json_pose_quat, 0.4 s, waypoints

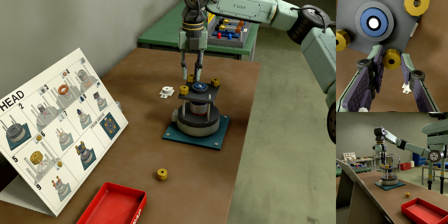R 684 -187 184, 0 0 -100, 93 36 0, 26. Base. Camera 451 713 643, 28 -79 -55, -95 -32 -1
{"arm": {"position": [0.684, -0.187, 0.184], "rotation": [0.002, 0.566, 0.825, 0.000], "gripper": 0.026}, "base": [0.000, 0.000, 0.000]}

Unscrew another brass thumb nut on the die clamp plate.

{"arm": {"position": [0.683, -0.185, 0.184], "rotation": [-0.001, 0.150, 0.989, -0.002], "gripper": 0.018}, "base": [0.000, 0.000, -0.001]}
